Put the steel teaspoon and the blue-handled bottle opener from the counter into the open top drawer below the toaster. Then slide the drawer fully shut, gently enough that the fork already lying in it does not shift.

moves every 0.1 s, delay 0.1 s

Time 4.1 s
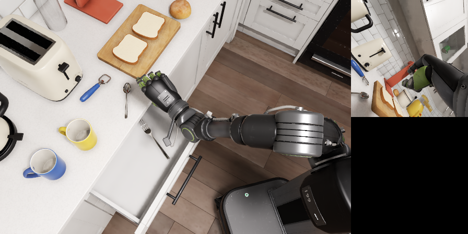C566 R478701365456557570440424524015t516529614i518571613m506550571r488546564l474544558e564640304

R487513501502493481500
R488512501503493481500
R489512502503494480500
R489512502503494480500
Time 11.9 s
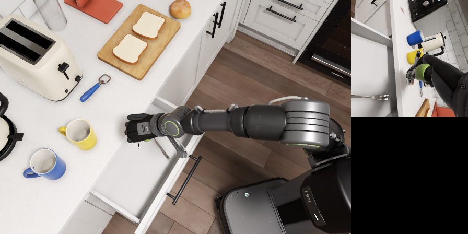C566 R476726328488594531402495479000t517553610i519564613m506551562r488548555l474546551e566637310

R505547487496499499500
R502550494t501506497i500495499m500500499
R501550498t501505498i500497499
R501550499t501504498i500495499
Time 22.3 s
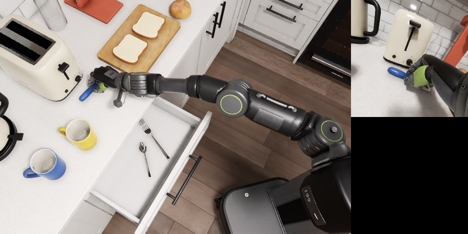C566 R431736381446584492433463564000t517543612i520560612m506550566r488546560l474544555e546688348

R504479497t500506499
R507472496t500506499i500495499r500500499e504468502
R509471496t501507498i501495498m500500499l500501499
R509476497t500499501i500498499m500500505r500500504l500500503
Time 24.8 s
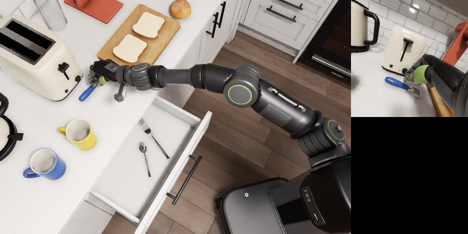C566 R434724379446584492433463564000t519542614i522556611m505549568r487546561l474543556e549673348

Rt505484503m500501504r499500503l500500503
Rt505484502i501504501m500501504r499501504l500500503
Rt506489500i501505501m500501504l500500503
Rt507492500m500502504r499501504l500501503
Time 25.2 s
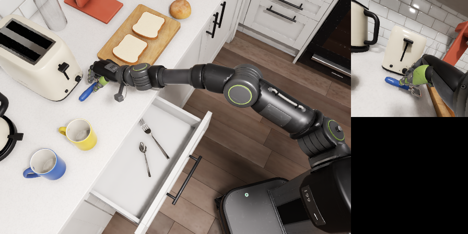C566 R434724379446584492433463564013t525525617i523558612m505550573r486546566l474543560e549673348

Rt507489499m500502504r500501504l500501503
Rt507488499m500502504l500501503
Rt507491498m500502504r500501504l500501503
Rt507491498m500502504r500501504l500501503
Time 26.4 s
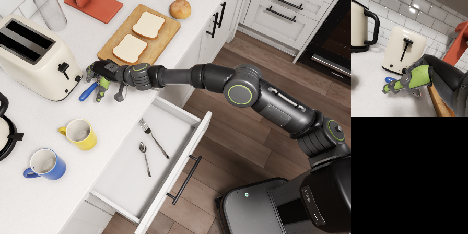C566 R434724379446584492433463564053t553492607i524566613m505555585r486548577l474545569e549673348

Rt508500496i500505500m500503504r500503504l500502503
Rt508500496i500505500m500504503r500503504l500502503
Rt507501496i500507500m500504503r500503504l500502503
Rt507501496i500507500m500504503r500503503l500502503
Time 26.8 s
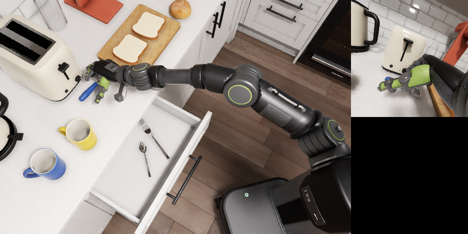C566 R434724379446584492433463564058t563491602i524572613m506559590r487552583l474547573e549673348

Rt507501496i500507500m500504503r500503503l499502503
Rt507501496i500507500m500504503r500503503l499502503
R502499499501500500500t513503492i501513499m500508505r501504505l498504505
R502500497503499498500t513503491i501513498m500508505l499505505
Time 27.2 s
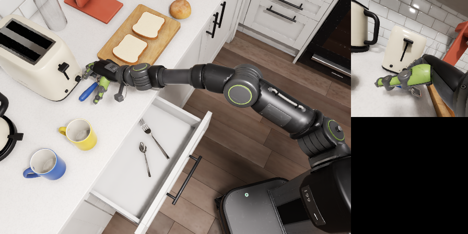C566 R434724379446584492433463564064t571493597i524581614m506564594r487555586l473549577e548673348

R502500494507498497500t512504491i501512498m500508504r500502504l501506504
R502502492511497495500t511504490i500509498m500506504r500502503l501507504
R502502489514496494500t511504490i501508498m500504503r500501503l502507504
R502504489515496493500t510504489m500503503r500501503l501507503
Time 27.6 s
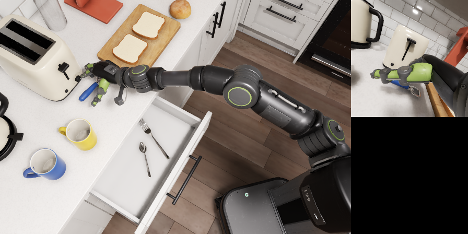C566 R434725378451587500429459557071t587498586i525595611m506574600r487558592l473557582e547671345

R503503490515496493500t510505489i500502499m500503503r500501503l501508503
R503503492512496494500t509505489m500503503r500502503l501508503
R502501494509497496500t509505488m500503503r500502503l500508502
R502500496t507506488m500503503r501502503l501506502
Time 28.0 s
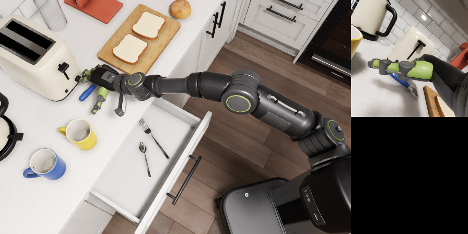C566 R435727375458590514422457545067t600503572i525596611m506577604r487560595l473566587e546670341

Rt506506487r501502503l501505502
R502499499500500500500t506507487m500503502r500502503
Rt505506487m500503502r500502503l504503501
Rt505506487m500503502r500502503l504504501
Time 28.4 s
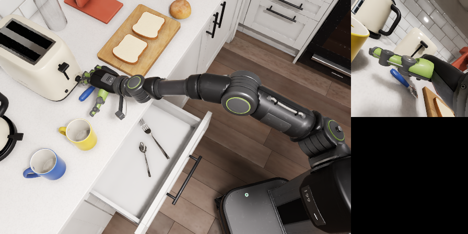C566 R435727374459590516421456544061t608511556i525595611m506581607r488563599l469572590e546670341

R501500500t504507487m500503502r500502503
R501502500t503505489m500503502r500502503l505504501
R500504500m500503502r500503503l505504501
R500505500m500503502r500503502
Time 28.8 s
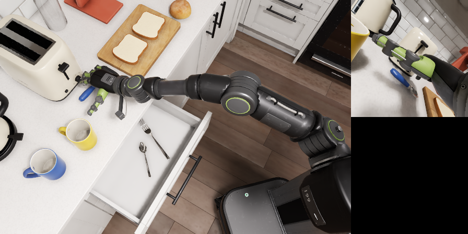C566 R435728374459590516421456544056t613518541i525595611m506585609r488566603l469578592e546671341

R500505501t500501499m500503502r500503502l504504500
R501504501501501501500m500503502r500503502l504504500
R501504501m500504501r500503502l504504500
R500504500m501504501r500503502l504504500
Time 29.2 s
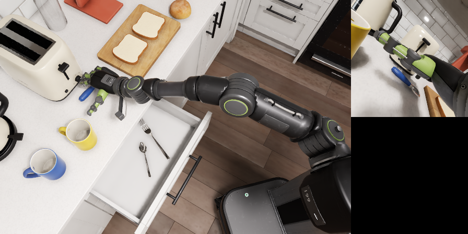C566 R435730375459589517422456544057t613519539i525595611m506589612r488569606l469583593e545673340

R500504501m501504501r500503502l504504500
R500505501m500503501r501503502l504504500
R500504501m500503501r501503502l504505499
R500505501500501501500m500503501r500503502l503505499
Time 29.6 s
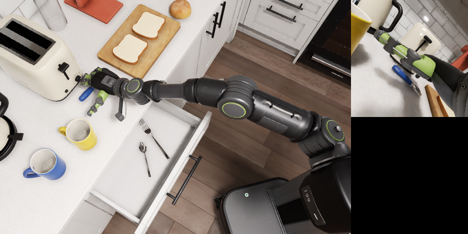C566 R434732376458589517422455544059t613519539i525596611m506593613r488573609l468588594e544675340

R500505501m500503501r500504501l503506498
R500504500m500504501r500504501l503506498
R501503500m500504500r500504501l502507497
R501501500l502506497
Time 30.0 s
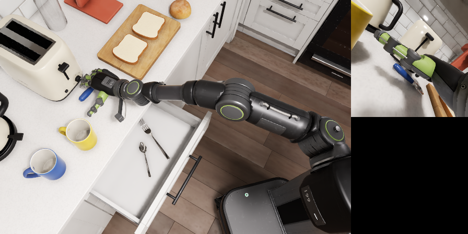C566 R433735376458589517423455545062t613519539i525596611m506598614r489578610l468596592e543677340

Rr500503501
Rr500503501
Rr500503501
Rr500503501
R500502500r500504500
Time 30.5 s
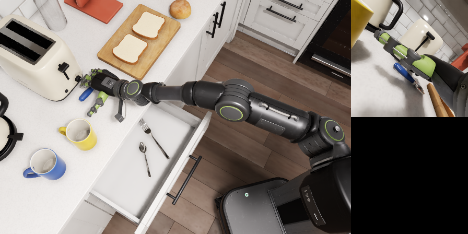C566 R433735376458589517423455545063t613519539i525596611m506600614r489583612l467599590e543678340

R498506502r500504500
R498510502r500504500
R499511502
R500510500r500503500
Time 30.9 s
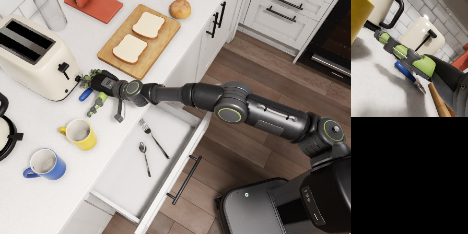C566 R432738377458589517423455545063t613519539i525597611m506600614r489588612l467599590e543683340

R500510500r500503500
R501508499
R502507499r500503500
R503503498501497501500r500503500
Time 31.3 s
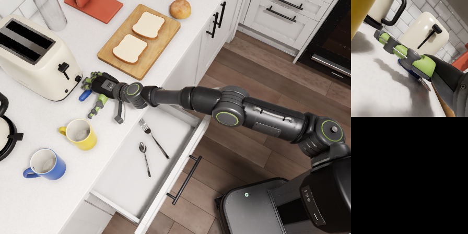C566 R432743377458589517423455545063t613519539i525597611m506600614r489592612l467599590e542687339

R505502498500495500500i501502499r500503500
R508501498500493499500r500504499
R511500498499491499500r500505498e510489523
R513499497499488499500i500503499
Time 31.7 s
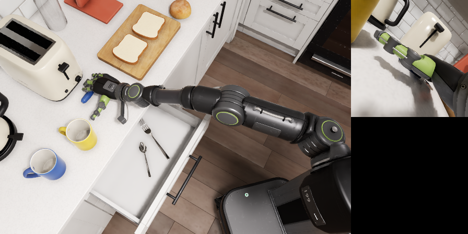C566 R434744377458590514419456539063t613519539i525596611m506600614r489596612l467599590e544684344

R515497496499485499500i500503499r500506498
R516497496500482498500
R517497497500480498500r500506498
R518497498500480498500r500502499
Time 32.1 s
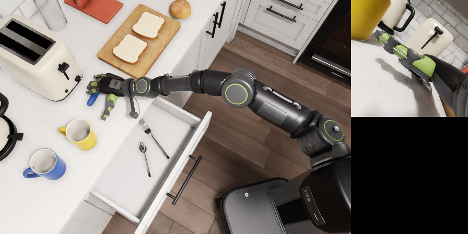C566 R439744375458590504412458522063t613519539i525597611m506600614r489600611l467599590e552683356

R518498499500481498500
R518497501500481498500r500499500
R517498502500482498500r500499501
R515498502500483498500i500501500r500498501
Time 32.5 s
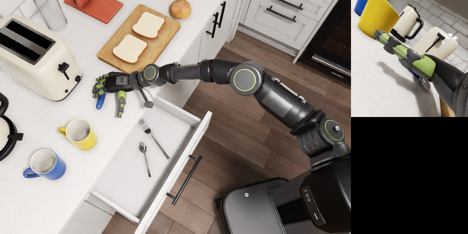C566 R446743375460592494408460498063t613519539i525597611m506600614r489601610l467599590e556684362

R513499502500486498500
R510497501500490498500r500500501
R506495501500494499500
R502488500
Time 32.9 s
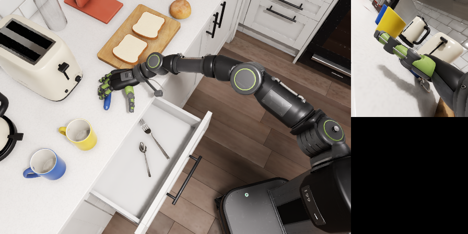C566 R450743376464592487409462483064t613519539i525598610m506600614r489599611l467599590e556686362

R501478499500498500500
R500469498
R501466499500500500500
R501471499
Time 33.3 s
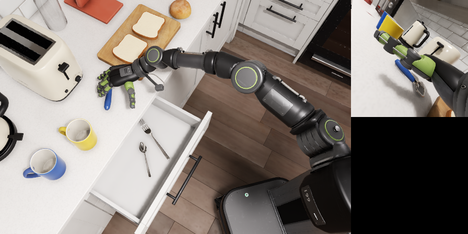C566 R450734376465592486410462480064t613519539i525598610m506600614r489599611l467599590e557681362

R502483499
hold
hold
R501499500
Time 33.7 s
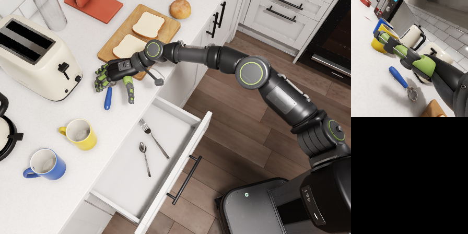C566 R450728376465593486409462480064t613519539i525598610m506600614r489599611l467599590e558679363

hold
hold
hold
hold
R500497497504501499500t493491522i492498500m499471495r499477501l504479506
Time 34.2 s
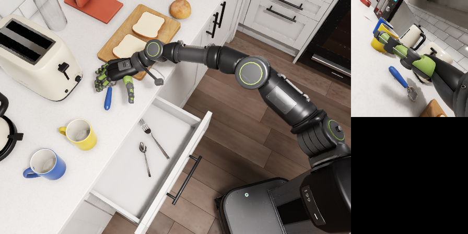C566 R450728376465592486409462480064t613519539i525598610m506600614r489599611l467599590e558679363

R499496495508503498500t475483547i491493501m499451471r499453487l506453497
R498493492513504497500t451484560i493491502m500457457r499449463l507448473
R498493492516506496500t429495552i498490502r500472452l505466460
R498493492517507496500t425508530i499489501l505492469
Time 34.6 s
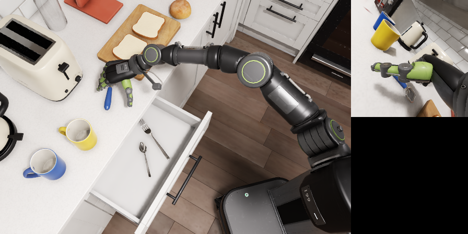C566 R449727375468595502407469480053t568501601i517589612m506551576r487544579l472542570e558672360

R498494493517507495500t448512512i500490501
R497494494517507495500t474511502i500497500
R497494494517508495500i500501500
R497496493517509494500i500501500
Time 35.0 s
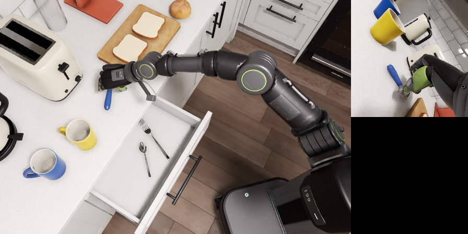C566 R448725373475593527404479483037t517513614i517582613m506550571r488546564l474544558e554661349

R497497493517509494500t499503500i499501500
R497497493517509494500t500506500
R497498493516509494500t500507500
R497499493515509494500t500504499i500497500
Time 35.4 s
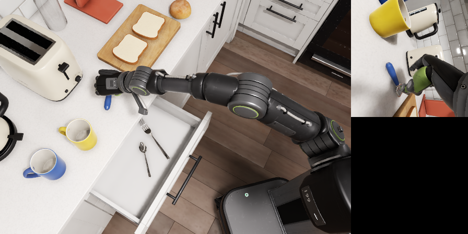C566 R447724372487586549401490492032t516519614i517583613m506550571r488546564l474544558e546660329

R497500493514509494500t500503499
R497499494511507496500t500502500
R498499496508505497500
R500499498505503498500
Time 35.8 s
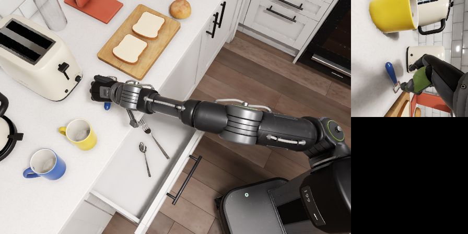C566 R445724370498578563400496501027t517522613i517580613m506550571r488546564l474544558e542667317

hold
R502499499t500503499i500502500
Rt501513497i501492500m500500498r500500498l500500499
Rt500499500i500500501m500500499r500500499l500500501
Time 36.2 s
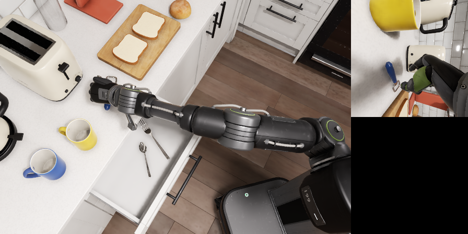C566 R445724370499577564400497502023t517526613i517579613m506550571r488546563l474544558e542668316

Ri500499500l500500501
R501503502t500499500i500501500l500500501
R501512505t501513497i501489500m500500498r500500499l500500498
R502520509t500498500i500501500m500500501r500500501l500500499
